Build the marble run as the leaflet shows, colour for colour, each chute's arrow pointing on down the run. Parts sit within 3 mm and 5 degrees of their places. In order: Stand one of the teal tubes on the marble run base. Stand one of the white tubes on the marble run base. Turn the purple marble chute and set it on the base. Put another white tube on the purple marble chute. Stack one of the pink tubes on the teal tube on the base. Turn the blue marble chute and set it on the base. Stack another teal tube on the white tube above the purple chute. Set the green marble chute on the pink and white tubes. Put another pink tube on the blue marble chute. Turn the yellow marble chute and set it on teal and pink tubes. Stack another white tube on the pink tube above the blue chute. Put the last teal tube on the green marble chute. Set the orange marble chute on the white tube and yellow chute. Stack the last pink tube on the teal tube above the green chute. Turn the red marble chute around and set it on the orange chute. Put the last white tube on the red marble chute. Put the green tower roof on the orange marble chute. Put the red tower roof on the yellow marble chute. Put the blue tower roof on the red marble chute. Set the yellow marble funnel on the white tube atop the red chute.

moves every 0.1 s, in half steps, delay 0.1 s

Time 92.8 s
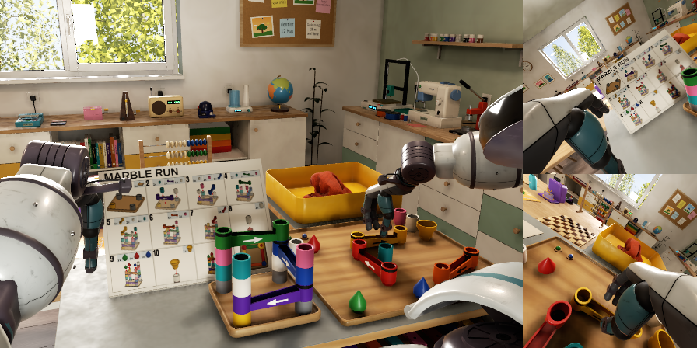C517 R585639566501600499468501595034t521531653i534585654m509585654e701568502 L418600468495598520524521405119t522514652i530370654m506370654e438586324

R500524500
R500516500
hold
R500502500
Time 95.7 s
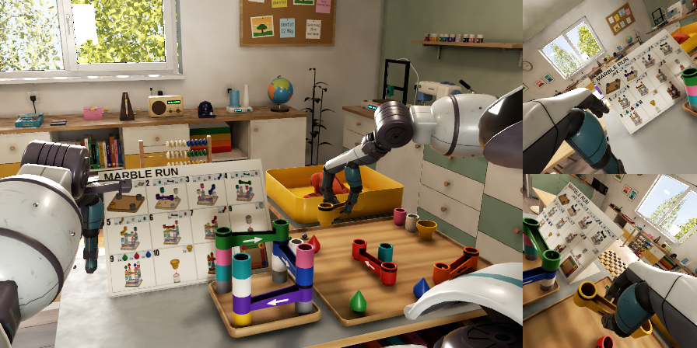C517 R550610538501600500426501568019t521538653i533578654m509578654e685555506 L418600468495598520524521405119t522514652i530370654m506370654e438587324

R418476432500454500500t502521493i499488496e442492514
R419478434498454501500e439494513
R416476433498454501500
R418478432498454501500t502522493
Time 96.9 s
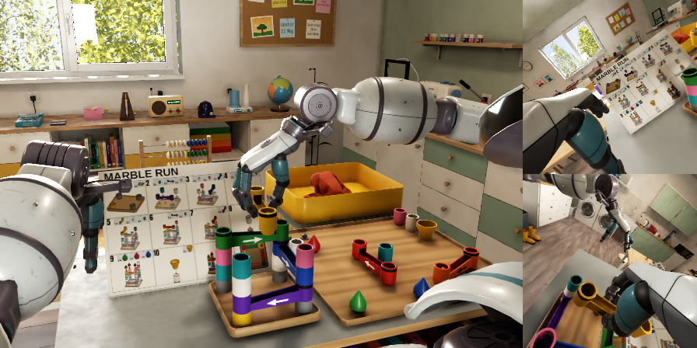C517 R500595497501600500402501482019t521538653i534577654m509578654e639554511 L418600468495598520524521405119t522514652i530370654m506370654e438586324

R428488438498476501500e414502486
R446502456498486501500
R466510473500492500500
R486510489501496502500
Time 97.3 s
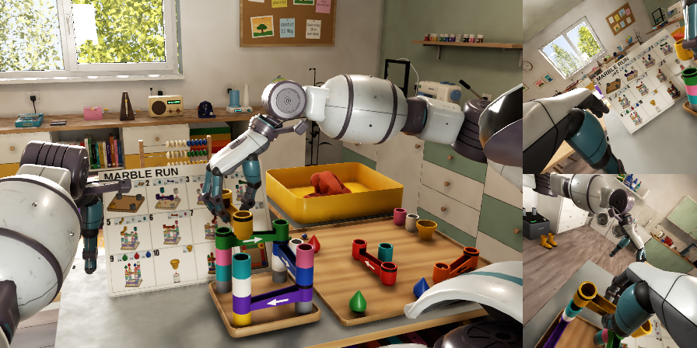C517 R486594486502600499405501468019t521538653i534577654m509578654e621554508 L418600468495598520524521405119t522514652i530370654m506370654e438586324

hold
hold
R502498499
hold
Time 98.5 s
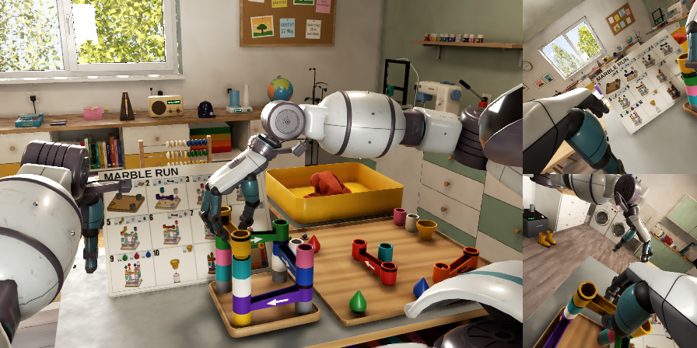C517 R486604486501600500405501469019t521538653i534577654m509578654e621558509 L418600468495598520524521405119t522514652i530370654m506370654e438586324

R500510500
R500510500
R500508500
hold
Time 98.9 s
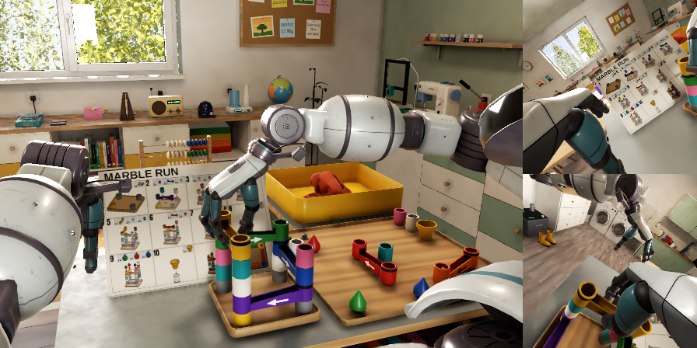C517 R486606486501600500405501469019t521538653i534577654m509578654e621559509 L418600468495598520524521405119t522514652i530370654m506370654e438586324

hold
R500502500t502517495i498491497m500492497
R500502500500502500500t501506499i499497499m500497499
Rt500499500i500501500m500501500
hold
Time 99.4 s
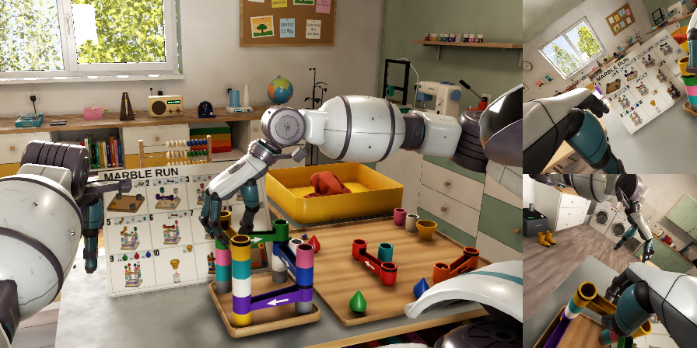C517 R486606485501600500405500470021t521537653i533578654m509579654e621560510 L418600468495598520524521405119t522514652i530370654m506370654e438586324

Ri500501500m500501500
R500498500t500500499i500501500m500501500
R500482500t500498500i500503500m500503500
R501460502m500502500
R504438507t501495500i500505500m500504500e504470494
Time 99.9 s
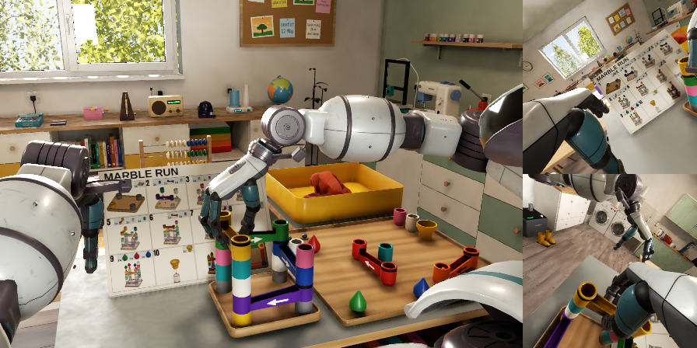C517 R486605485501600500405501470025t520535653i534580654m509581654e621559510 L418600468495598520524521405119t522514652i530370654m506370654e438586324

R511430517500504500500t501492500i500507500m500507500e508464494
R526442543500514500500t501492500i500507500m500507500e530464498
R542460568499526498500i500505500
R554486587499536498500
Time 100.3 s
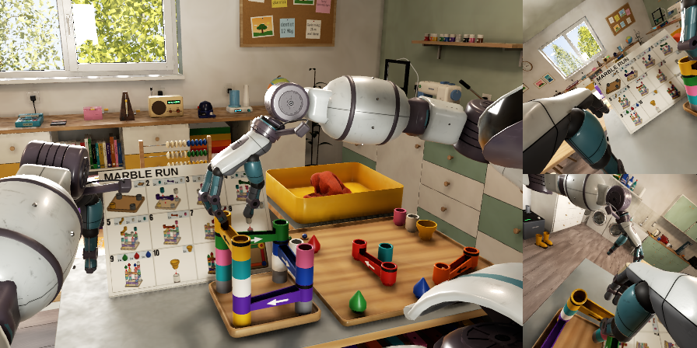C517 R488593489500600500404500474040t521528653i534588654m509588654e624553509 L418600468495598521524521405119t522514652i530370654m506370654e438586324

R557502592500544500500e573482505
R557514592500548500500e573480503
R555514589500552500500e567478499
R555516584502552499500e557480498
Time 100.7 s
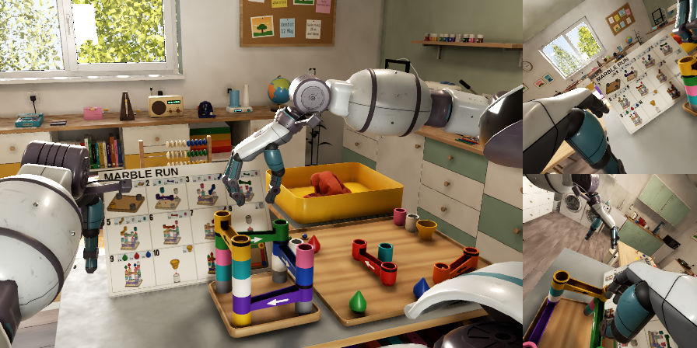C517 R499592507501600499400501502044t521526653i534590654m509590654e638549510 L418600468495598520524521405119t522514652i530370654m506370654e438586324

R553516585502554499500e552480496
R553518585502552499500e545482495
R554520587502552499500e540486495
R554522587502552499500e536488495
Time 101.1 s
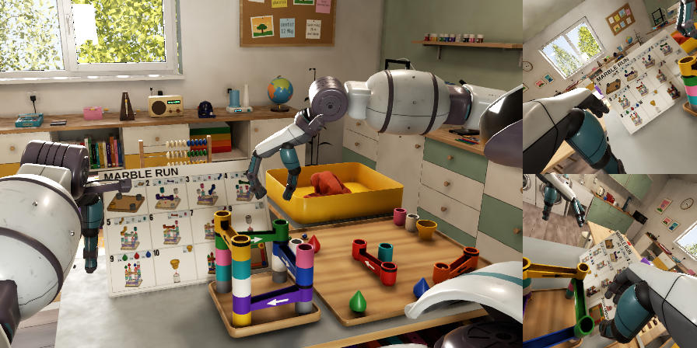C517 R509595522501600498406502534044t521526653i534590654m509590654e648546509 L418600468495598521524521405119t522514652i530370654m506370654e438586324

R554526587502550499500e529492496
R552540583502546499500e522502500
R548556576502540499500e520514503
R533578555502528499500e511526508
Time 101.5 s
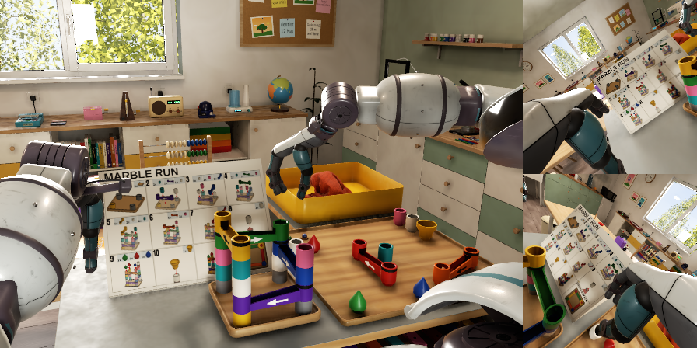C517 R521601541501600498426502567044t521526653i534590654m509590654e655545509 L418600468495598521524521405119t522514652i530370654m506370654e438586324

R518592531502518499500e503532510
R505602509e497536511
R501600502e497540511
R499582498e497532508
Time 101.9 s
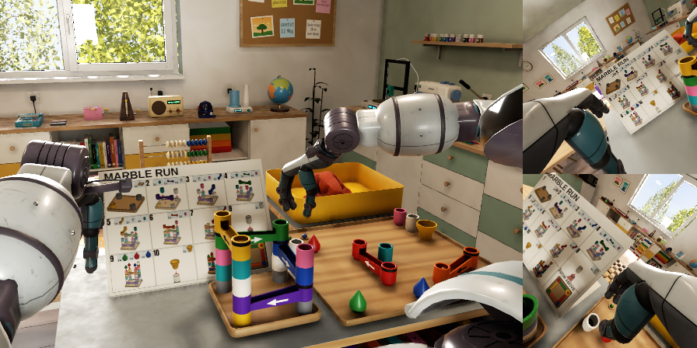C517 R526618549501600499437502578044t521526653i534590654m509590654e656551510 L418600468495598520524521405119t522514652i530370654m506370654e438586324

R500556500e498522505
R500526500e497514504
Re501508502
hold
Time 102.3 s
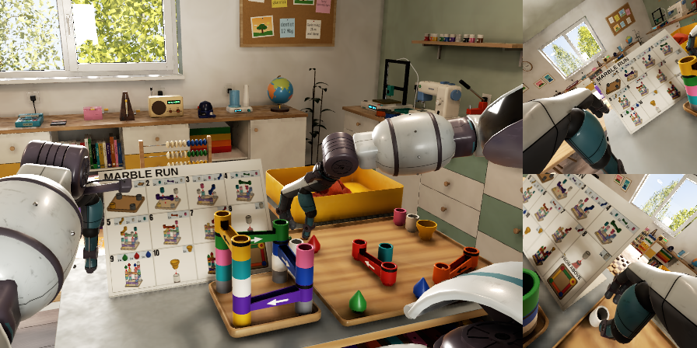C517 R526630549501600499437502578044t521526653i534590654m509590654e655556512 L418600468495598520524521405119t522514652i530370654m506370654e438586324

hold
hold
R499518498
R499536498
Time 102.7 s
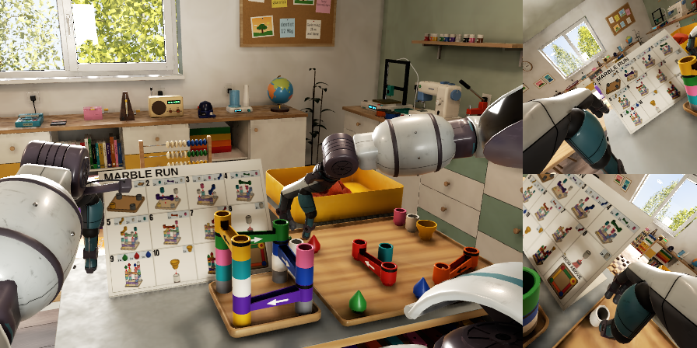C517 R526630549501600499437501578044t521526653i534590654m509590654e655556512 L418600468495598520524521405119t522514652i530370654m506370654e438586324

R499550498
R500546500e497518504
R500538500e497514504
R500526500e498508501
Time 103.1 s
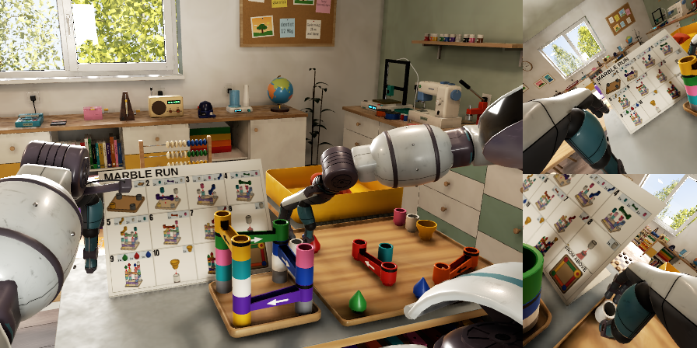C517 R526639549501600499437502578044t521526653i534590654m509590654e655560513 L418600468495598520524521405119t522514652i530370654m506370654e438586324

hold
hold
R500500500
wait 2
Rt500503500i500497500m500497500
Rt500507500i500494500m500494500
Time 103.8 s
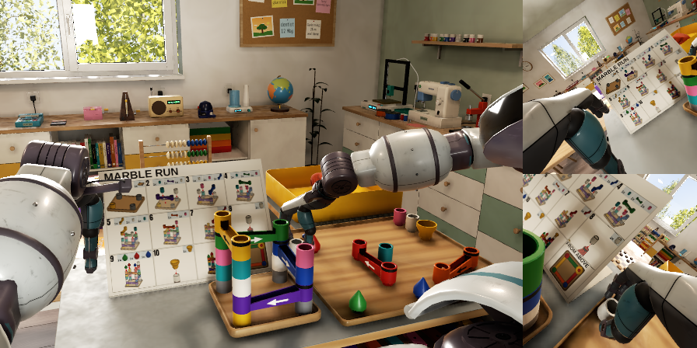C517 R526642549501600499437501578044t521526653i534590654m509590654e654561513 L418600468495598520524521405119t522514652i530370654m506370654e438586324

Rt500509500i500496500m500496500
Rt500503500i500496500m500495500
Rt500498500i500496500m500500501
Ri500496500
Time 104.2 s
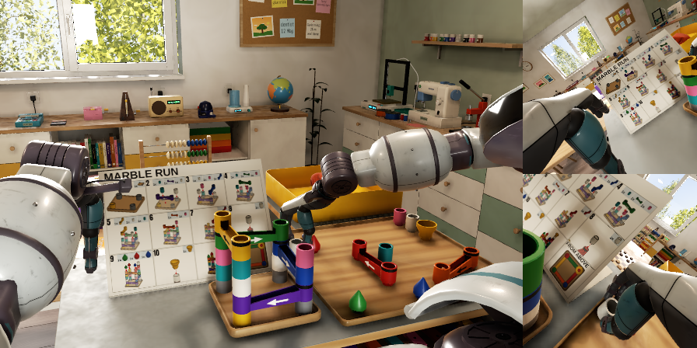C517 R526642549501600499437501578032t522532653i534585654m509585654e654561513 L418600468495598520524521405119t522514652i530370654m506370654e438586324

Rt500506499i500499500m500498499
R500498500t501518496i499494498m500491496
R503484496t502520495i499493497m500490496
R506464490t502519495i499491497m499490496
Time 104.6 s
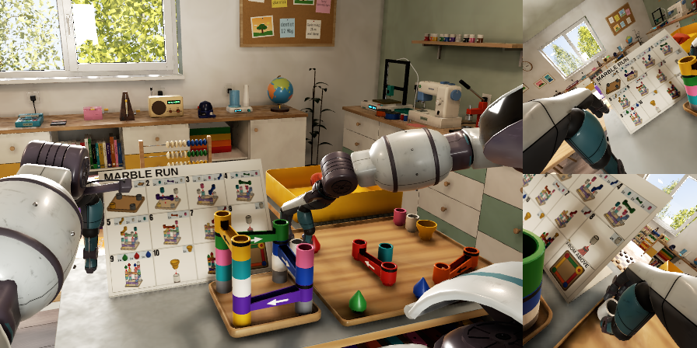C517 R526642549501600499437501578030t521533653i534582654m509584654e654561513 L418600468495598520524521405119t522514652i530370654m506370654e438586324

R513442473t502520495i499490498m499489497
R524430454t502521494m499489496e530460489
R531422434500498500500t502522494i498489497m500488496e544450484
R536422416500496500500t502524493i498488497m500487496e547452482
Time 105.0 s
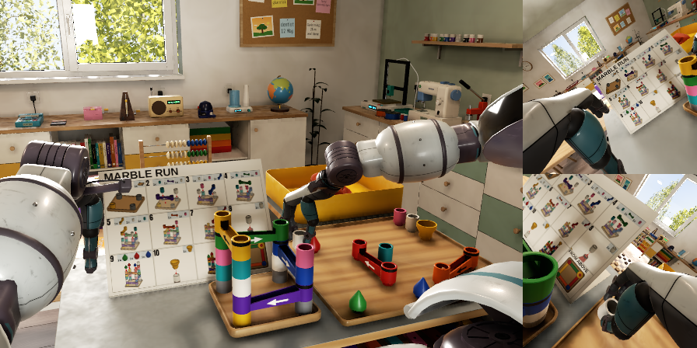C517 R529632544501600499437501578028t522534652i534582654m509583654e659557512 L418600468495598520524521405119t522514652i530370654m506370654e438586324

R531424403t502527492i498487496m500486495e543456483
R526430397499496498500t503528491i498486496m499485495e532460484
R516432395499496498500t502526492i498487496m499486495e519458484
R506432393499494498500t502524493i498488497m499487496e509474491
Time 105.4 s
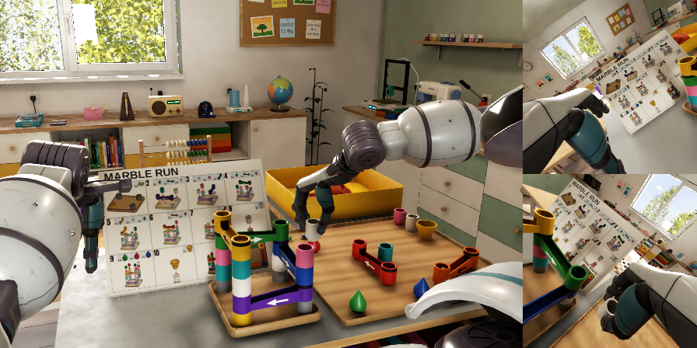C517 R535617526500600500435500576028t521534653i534581654m509583654e667548508 L418600468495598521524521405119t522514652i530370654m506370654e438586324

R494430393497494499500t502523494i498489497e489486497
R488432394t502522494m500488496e476480497
R478436396497496499500t502521494i499490497m500489496e455488501
R468438399499496498500t502519495i499491497m500490496e446482501
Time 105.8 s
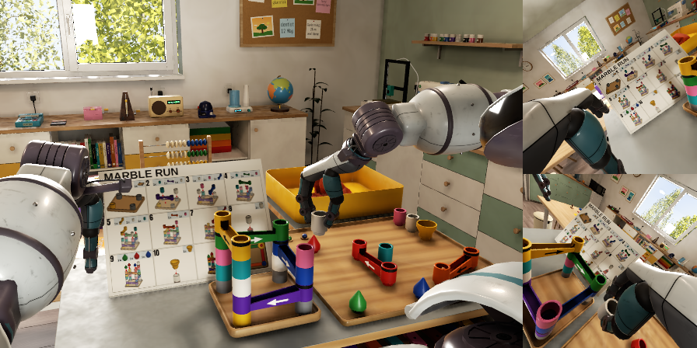C517 R535603505500600500433500574028t521534653i533581654m509583655e667543507 L418600468495598520524521405119t522514652i530370654m506370654e438586324

R464450408499496498500e440474497
R463462424t501518496i499492498m499491497
R472480445
R483498466
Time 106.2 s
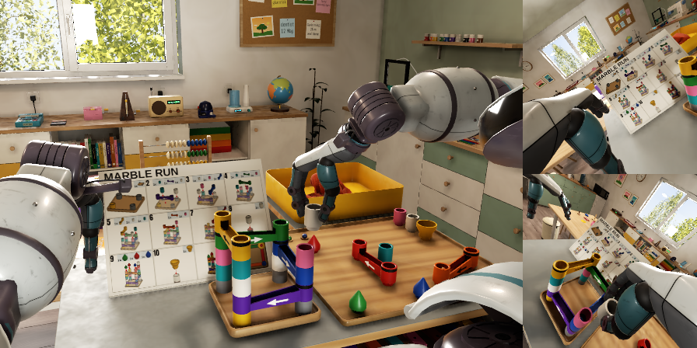C517 R529593489500600500431500572028t521533653i534581654m509583654e656538506 L418600468495598520524521405119t522514652i530370654m506370654e438586324

R490504485
R496502497498498501500t501517495i499492498m500491497
hold
Rt501516496i499493498
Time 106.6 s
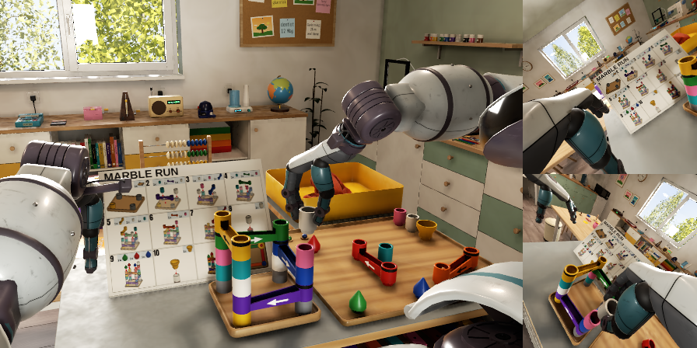C517 R525592483501600500431501572028t521533653i534581654m508583655e652537506 L418600468495598520524521405119t522514652i530370654m506370654e438586324

hold
R498510496
R493526495
R493538495499500498500t501517496i499492498e487510505
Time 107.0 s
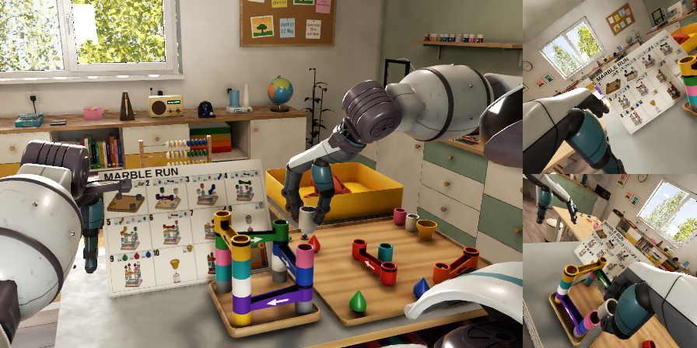C517 R525593482500600499431501572028t521533653i534581654m509583655e652537506 L418600468495598521524521405119t522514652i530370654m506370654e438586324

R495540498e491510505
R499532498
R502522499
R500514500
